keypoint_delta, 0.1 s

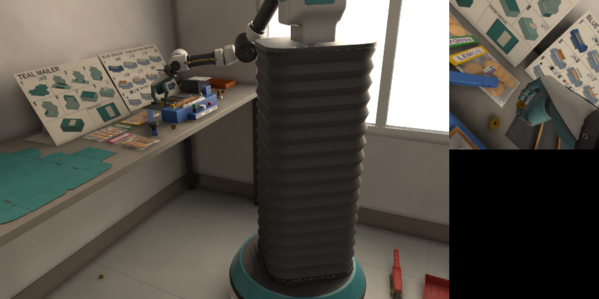R -317 443 1688, 0 100 0, -96 0 28, 15, tips 15 30 124, 23 61 125, 6 59 125, -10 42 56, -22 41 51. Base. Camera 1277, -2 38 92, 100 5 0

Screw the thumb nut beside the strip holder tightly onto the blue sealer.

R502487498486499505513499496t502511497i499495499m500496499r500501499l501500500 B500500500
